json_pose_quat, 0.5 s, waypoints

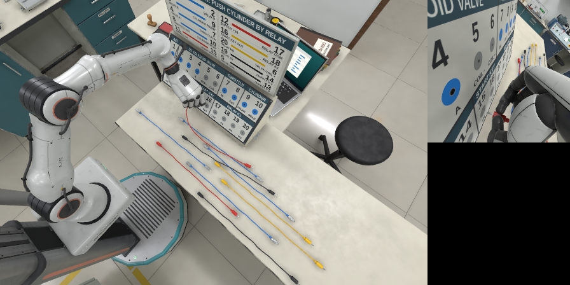R 691 -22 76, -7 0 -100, -3 -100 0, 0, tips 25 53 154, 26 79 156, 9 65 88, -14 61 79, -32 59 72. Base. Camera 381 -460 892, 24 26 -93, 64 -76 -5
{"arm": {"position": [0.691, -0.022, 0.076], "rotation": [0.001, -0.999, 0.015, 0.033], "gripper": 0.000, "thumb": [0.025, 0.053, 0.154], "index": [0.026, 0.079, 0.156], "middle": [0.009, 0.065, 0.088], "ring": [-0.014, 0.061, 0.079], "little": [-0.032, 0.059, 0.072]}, "base": [0.000, 0.000, 0.000]}

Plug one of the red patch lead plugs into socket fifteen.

{"arm": {"position": [0.695, -0.023, 0.073], "rotation": [0.000, -0.999, 0.015, 0.032], "thumb": [0.026, 0.063, 0.149], "index": [0.028, 0.069, 0.150], "ring": [-0.014, 0.062, 0.079], "little": [-0.032, 0.060, 0.071]}}
